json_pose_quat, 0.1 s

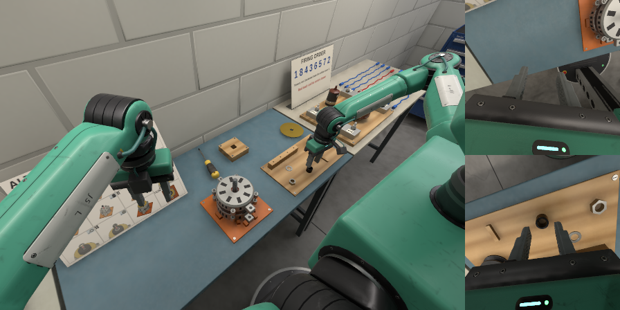R 408 -250 58, 0 1 -100, 5 100 1, 38. L 429 351 295, 0 0 -100, -38 -92 0, 46. Base. Camera 112 369 700, 57 -41 -71, -58 -82 1
{"right": {"position": [0.408, -0.250, 0.058], "rotation": [0.000, -0.024, -1.000, -0.007], "gripper": 0.038}, "left": {"position": [0.429, 0.351, 0.295], "rotation": [0.002, -0.981, 0.196, 0.002], "gripper": 0.046}, "base": [0.000, 0.000, 0.000]}

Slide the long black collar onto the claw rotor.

{"right": {"position": [0.410, -0.249, 0.041], "rotation": [0.000, -0.026, -1.000, -0.005]}, "left": {"position": [0.429, 0.352, 0.295]}}
